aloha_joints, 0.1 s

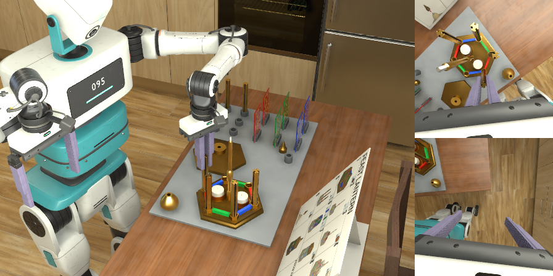R joints 119 71 -75 128 126 -115 66, 274 -291 1167, 0 0 -100, 0 -100 0, 128. L joints 94 33 -84 108 -85 96 58, 414 108 1019, 0 0 -100, -30 -95 0, 15. Torso joints 400. Base. Camera 1096 -835 1997, -46 65 -61, 82 57 -1
[1.632, 0.568, -1.473, 1.882, -1.481, 1.682, 1.016, 0.12, 2.074, 1.237, -1.315, 2.227, 2.196, -2.014, 1.157, 1.00, 0.400, 0.000, 0.000, 0.000]

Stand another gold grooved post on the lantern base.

[1.625, 0.569, -1.478, 1.885, -1.490, 1.675, 1.017, 0.00, 2.074, 1.237, -1.315, 2.227, 2.196, -2.014, 1.157, 1.00, 0.400, 0.000, 0.000, 0.000]
